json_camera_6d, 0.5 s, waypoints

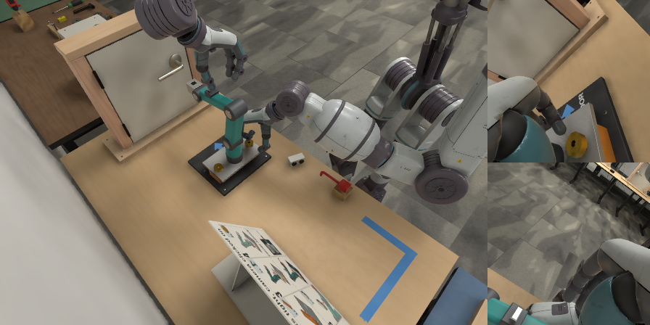R -59 -221 754, 6 60 80, 72 -58 38, 46, tips 21 25 153, 29 91 155, 6 91 155. L 22 -63 1004, -13 79 60, 85 41 -34, 41, tips 21 -16 146, 22 -101 147, 9 -54 90. Base. Camera 1577, -6 -60 -80
{"right": {"position": [-0.059, -0.221, 0.754], "rotation": [-0.693, -0.548, 0.469, 0.718, -0.581, 0.382], "gripper": 0.046, "thumb": [0.021, 0.025, 0.153], "index": [0.029, 0.091, 0.155], "middle": [0.006, 0.091, 0.155]}, "left": {"position": [0.022, -0.063, 1.004], "rotation": [0.511, -0.467, 0.722, 0.849, 0.405, -0.339], "gripper": 0.041, "thumb": [0.021, -0.016, 0.146], "index": [0.022, -0.101, 0.147], "middle": [0.009, -0.054, 0.090]}, "base": [0.000, 0.000, 0.000]}

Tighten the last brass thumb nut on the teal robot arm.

{"right": {"position": [-0.059, -0.221, 0.755], "rotation": [-0.685, -0.553, 0.473, 0.726, -0.574, 0.380], "gripper": 0.046, "thumb": [0.021, 0.025, 0.153], "index": [0.030, 0.091, 0.155], "middle": [0.006, 0.092, 0.155]}, "left": {"position": [0.029, -0.056, 0.994], "rotation": [0.517, -0.462, 0.721, 0.848, 0.394, -0.355], "gripper": 0.050, "thumb": [0.024, -0.010, 0.153], "index": [0.021, -0.107, 0.155], "middle": [0.009, -0.054, 0.092]}, "base": [0.000, 0.000, 0.000]}
